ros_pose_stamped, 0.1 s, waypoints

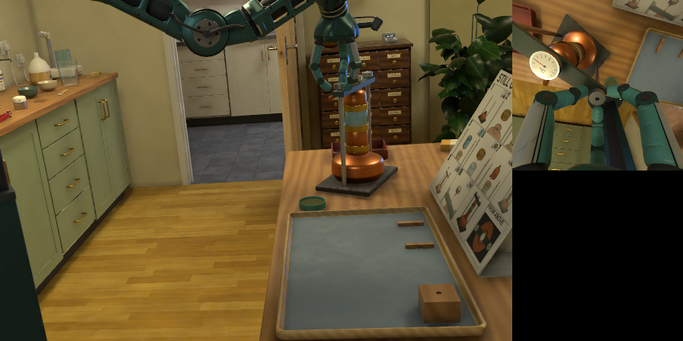R 632 -150 259, 0 -1 -100, -81 -59 1, 35, tips 0 -26 152, 22 13 152, -22 13 153. Base. Camera -168 -1184 484, 46 83 -30, 86 -51 -9
pose: {position: {x: 0.6320, y: -0.1496, z: 0.2593}, orientation: {x: 0.892, y: -0.452, z: 0.000, w: 0.003}}
gripper: {position: 0.0347}
thumb: {thumb_x: 0.0000, thumb_y: -0.0259, thumb_z: 0.1521}
index: {index_x: 0.0224, index_y: 0.0129, index_z: 0.1524}
middle: {middle_x: -0.0219, middle_y: 0.0126, middle_z: 0.1528}
base: {forward: 0.0000, left: 0.0000, turn_left: 0.000}

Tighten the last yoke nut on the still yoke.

pose: {position: {x: 0.6330, y: -0.1493, z: 0.2601}, orientation: {x: 0.972, y: -0.233, z: 0.000, w: 0.002}}
gripper: {position: 0.0338}
thumb: {thumb_x: 0.0000, thumb_y: -0.0264, thumb_z: 0.1526}
index: {index_x: 0.0219, index_y: 0.0124, index_z: 0.1524}
middle: {middle_x: -0.0219, middle_y: 0.0128, middle_z: 0.1527}
